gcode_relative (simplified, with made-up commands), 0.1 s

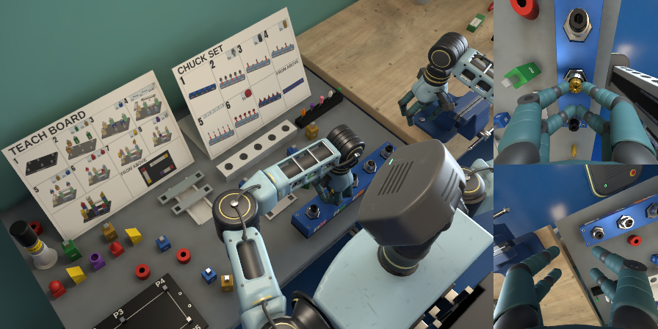R 308 -487 191, 0 -1 -100, 38 93 0, 44, tips 19 -30 131, 19 30 131, -19 29 131, -19 -30 131. L 315 -178 88, 0 0 -100, -100 -4 0, 12, tips 19 14 130, 19 -15 131, -19 -6 128, -19 6 128. Base. Camera -24 393 1119, 44 -37 -82, -64 -77 0

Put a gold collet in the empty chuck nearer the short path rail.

T1 G91 G1 X0.0 Y0.0 Z0.0 A0.0 B0.0 C0.0 S42.4
T1 M100 (thumb) 0.0 1.5 0.0
T1 M100 (index) 0.0 -1.4 0.2
T1 M100 (middle) 0.0 -1.7 0.0
T1 M100 (ring) 0.0 1.6 0.0
T2 G91 G1 X0.0 Y0.0 Z0.0 A0.0 B0.0 C0.0 S0.0
T2 M100 (thumb) 0.0 2.7 1.0
T2 M100 (index) 0.0 -3.4 1.4
T2 M100 (middle) 0.0 -1.0 0.7
T2 M100 (ring) 0.0 1.0 0.7
